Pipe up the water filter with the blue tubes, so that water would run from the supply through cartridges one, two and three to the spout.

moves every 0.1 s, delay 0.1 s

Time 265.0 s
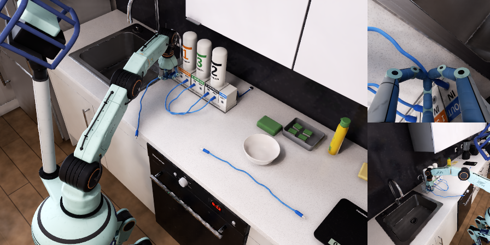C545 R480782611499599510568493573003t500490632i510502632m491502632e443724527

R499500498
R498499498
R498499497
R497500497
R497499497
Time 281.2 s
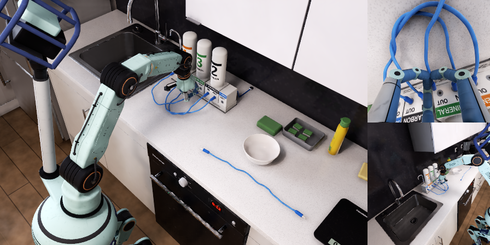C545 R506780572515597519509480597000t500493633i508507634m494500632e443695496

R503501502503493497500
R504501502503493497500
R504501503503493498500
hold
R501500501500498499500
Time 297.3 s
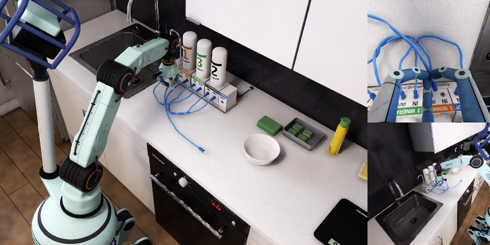C545 R483773583502600508487492599001t500493632i509506634m493500632e439697503

R492501510500516500500
R493503510500517500500
R493504510501517500500
R493504509501516500500
R494504508500516500500
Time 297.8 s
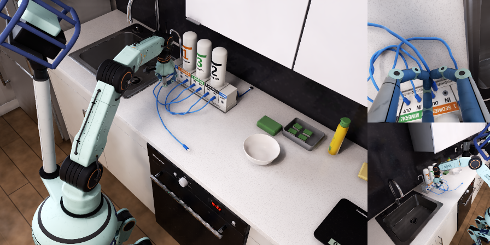C545 R479774589505600507518492598001t500493632i509505634m493500632e438699507

R496505508500516500500
R501510509500516501500
R505512510500514501500
R507511510500509500500
R507508508500505500500
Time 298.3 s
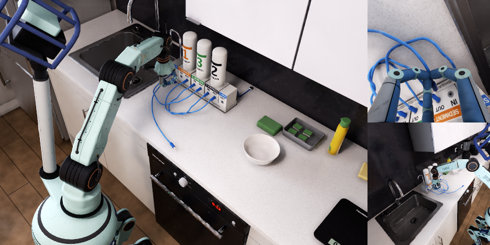C545 R479779594506600506542493590001t500493632i509505634m493500632e439704512

R504504504
hold
R500500500501500499500
hold
R500500500500500500500
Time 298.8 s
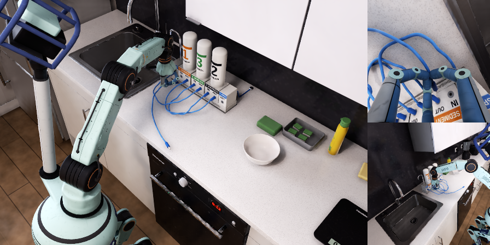C545 R481780595506600506544492589001t500493632i509505634m493500632e439705513

hold
hold
R501501501501496499500
R502501502502492497500
R503501503503490497500
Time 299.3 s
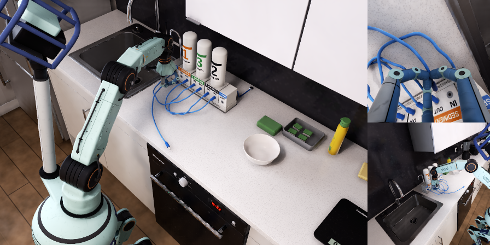C545 R481780595507599508538490592001t500493632i509505634m493500632e439705513

R503501504503490497500
R503501503503490497500
R503501503504490497500
R504501503504490497500
R504500503503490496500
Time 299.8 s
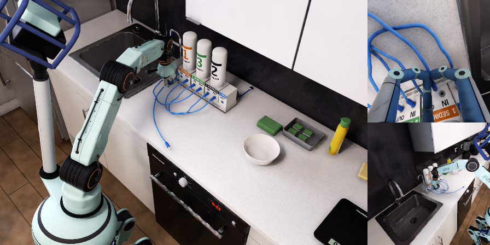C545 R483781597511598516520482596001t500493632i509505634m493500632e439703511

R503500503503490496500
R502500504503491497500
R502500502502494498500
R501501501
hold
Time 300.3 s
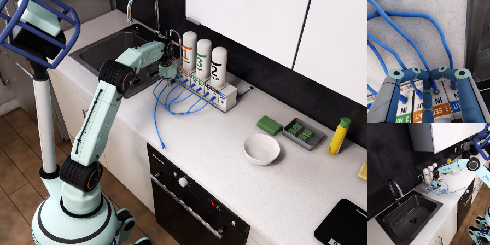C545 R484781599513597521506478597001t500493632i509505634m493500632e439702509

hold
hold
R501500500
R502501500
R502501500
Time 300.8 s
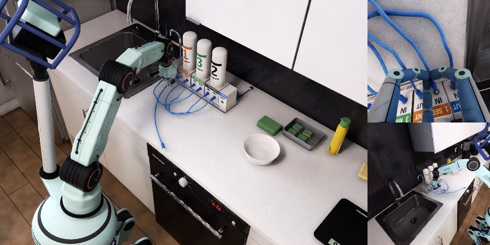C545 R485781599513597521506478597001t500493632i509505634m493500632e439702509

R502501501
R503500501
R503500502
R502500502
R502500503
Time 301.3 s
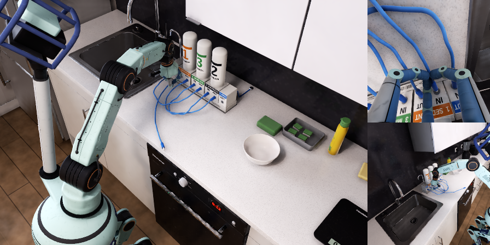C545 R486781599513597521506478597001t500493632i509505634m493500632e439703510

R503499503
R503499503
R503500502
hold
hold
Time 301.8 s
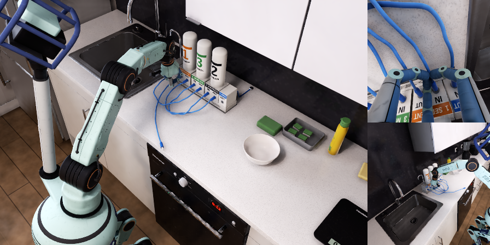C545 R487781600513597521506478597001t500493632i509505634m493500632e440704511

R501500501502500499500
R501501502503500497500
R501501502504500496500
R502500502504500496500
R502500502503500497500
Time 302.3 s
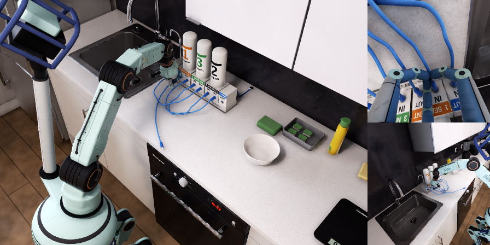C545 R487781601518595526505473596001t500493632i509505634m493500632e439701509

hold
hold
hold
R502499501
R503498502
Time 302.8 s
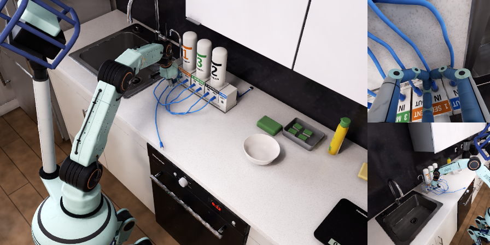C545 R487781601519595527505472596001t500493632i509505634m493500632e438701508

R503498503
R504498504
R504499504
R505500504
R505501505
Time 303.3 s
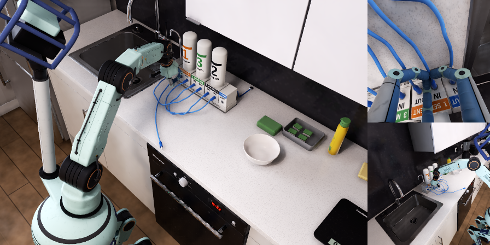C545 R488781601519595527505472596001t500492632i510505633m493500632e439701509

R505501505
hold
hold
Rm514497490
hold
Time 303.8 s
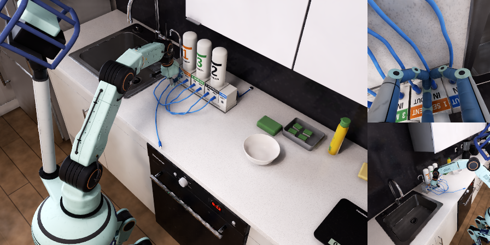C545 R488781602519595527504472596000t500492632i510504634m494499632e439702510

hold
R500500501
R498500499
R498500498
R497500497
R496499496
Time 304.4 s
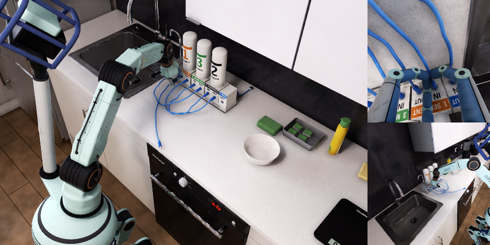C545 R487781601519594527505472596000t500493632i510505634m494499632e438701509

R496499496i484491487
Rm514496489
Rt500509493i483490487
hold
hold
R500500499t500507494i485491488m512496490
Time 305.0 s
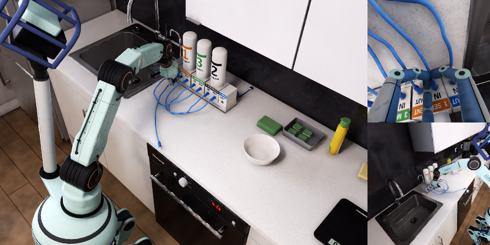C545 R487781601519594527505472596000t500494632i509506634m494500632e438700508

R501499500t500499497i494496493m503501495
R501499500t500490500i503502498m493507500
R500498500t500488501i507504499m489509501
R498496499t500487502i508504500m488511502
R497493498t500493501m493506501
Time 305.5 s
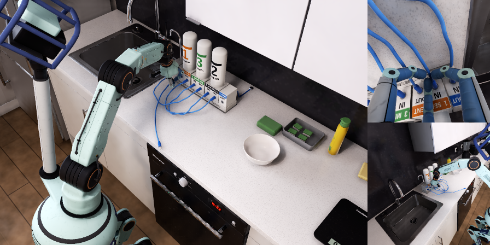C545 R487780601519594527505472596018t500482633i514509632m486507632e438700508

R495490497t500498500i502501500
R494489495t500501500m500500501
R492489493m501499500
R493490493
R496494496
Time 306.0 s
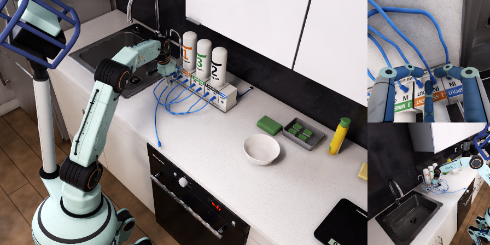C545 R484774598519594527504472596022t500481633i517510633m483510633e436697504

hold
R500501500
hold
R499500499500501500500
R499499497500503500500
R497497493499506501500
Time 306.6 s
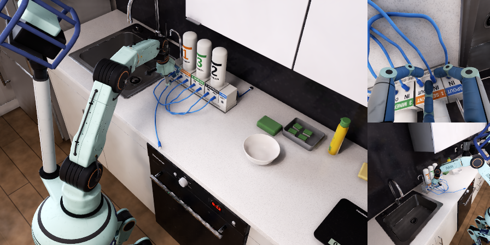C545 R483774597519594527506472596022t500481633i517510633m484509633e435696504

R495496490499510501500
R493496487499513501500
R492496484499515502500
R492496483499517502500
R491497482499518502500
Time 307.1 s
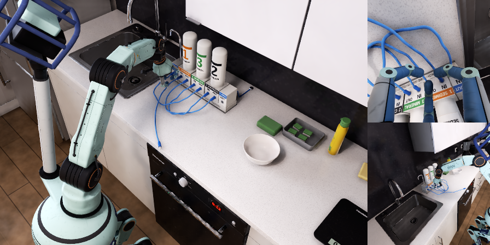C545 R480772590522595521527474592022t500481633i517510633m484509633e432692499

R490498481499517502500
R493498480499517502500
R496499480499517501500
R495499480499518502500
R492498479498518502500
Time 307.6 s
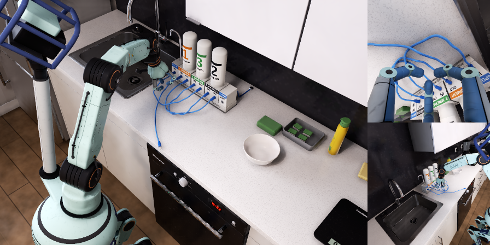C545 R476771580525596512557476579022t500481633i517510633m484509633e429688494

R493498479498517502500
R494499480499517502500
R495499481499518502500
R495500481499517502500
R496500480499517502500
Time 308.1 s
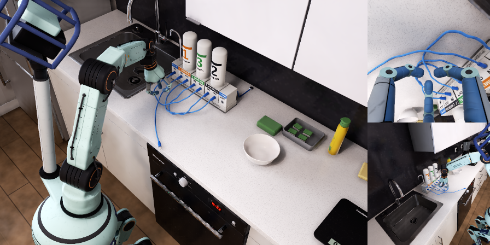C545 R473770569523597502580479556022t500481633i517510633m484509633e427685489

R496500478500517502500
R496501476500518502500
R497502475501518502500
R498504474501517502500
R499505473500517502500
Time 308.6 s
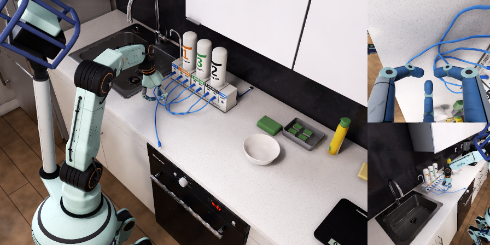C545 R470771556520598496595482527022t500481633i517510633m484509632e425682481

R499505472500517502500
R500505471501518502500
R500506471501518501500
R500507472500517501500
R500507473500517502500
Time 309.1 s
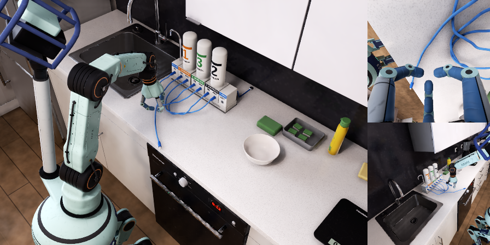C545 R470774540515599492599485494022t500481633i517510633m484509632e423679473

R501506475501517502500
R501507476501517502500
R500509477500518502500
R500510479500518502500
R500510482501517502500
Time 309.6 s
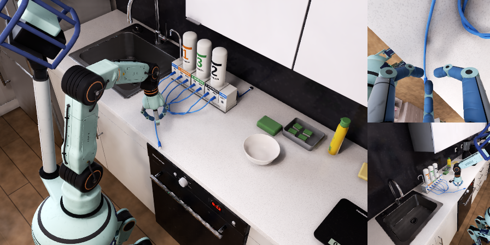C545 R470778527508599490592488462022t500481633i517510633m484509632e420678468

R499510483501517501500
R499511485501517501500
R499514488501516501500
R499516491501514500500
R499513493501511500500
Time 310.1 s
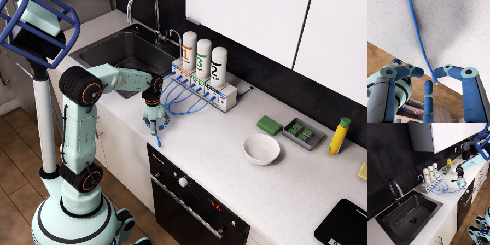C545 R469785519503600491576492436022t500481633i517510633m484509632e420678467

R499509495501508500500
hold
R500501499500501500500
hold
hold
R500502500
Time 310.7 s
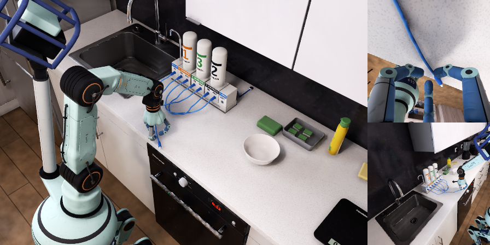C545 R469788517502600492569492428022t500481633i517510633m484509632e420678467

R500504501
R500506501
R500508500
R500509499
R500508500
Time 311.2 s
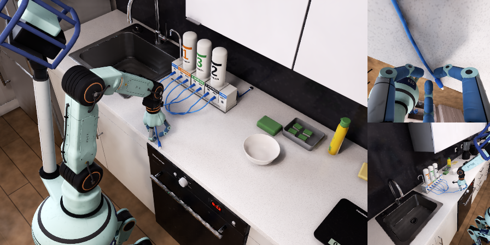C545 R469791517502600491569492428022t500481633i517510633m484509632e422678469

R500506500
R500504500
hold
hold
Rt500505500i496497500m504498500
hold
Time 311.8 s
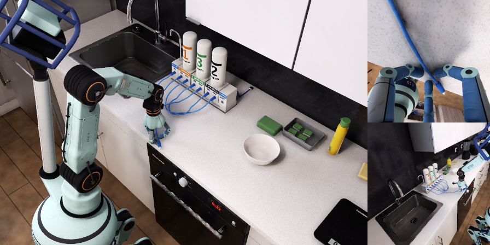C545 R469794517502600492569492428022t500481633i516510633m484509632e422679470

Ri496497500m504498500
Rt500504500i495498500m504497500
Rt500504500i495498500m504497500
Rt500504500i495498500m504497500
Rt500505499i495497499m505497499
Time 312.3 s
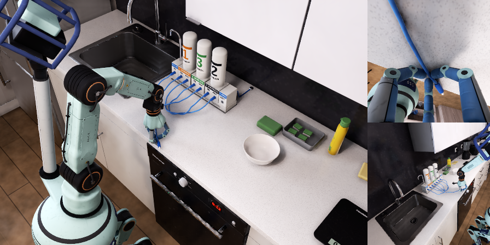C545 R469793517502600492569492428009t500487633i511507634m489506633e422679470

Rt500506499i497497499m506497499
Rt500501499i499499499m504499499
Rt500503497i495496496m505498496
Rt500505496i492495494m507496494
Rm507497495
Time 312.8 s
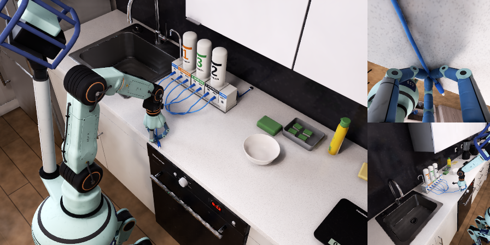C545 R469793517502600492569492428007t500489633i511506634m491505634e422679470

hold
Ri492496496
hold
hold
R500498500
R501495501
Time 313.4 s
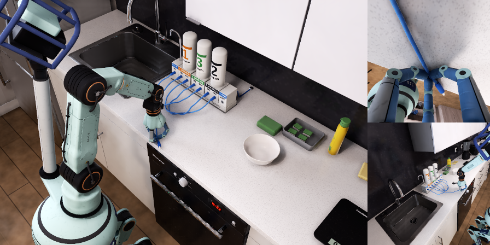C545 R469793517502600492569492428006t500490633i510506634m491504633e422679469

R501492501
R502491501
R505491502
R507492502
R505495501
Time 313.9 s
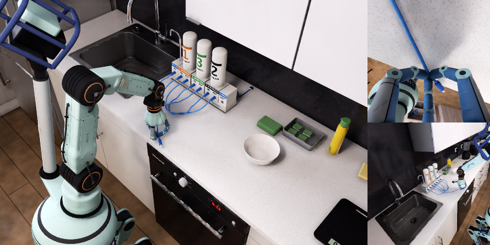C545 R471789518502600492569492428006t500490633i510506634m490504633e421678469

hold
hold
hold
hold
R503495501500498500500t500507496i489494493m510495493
R507489501500495500500t500510493i485491488m514493489
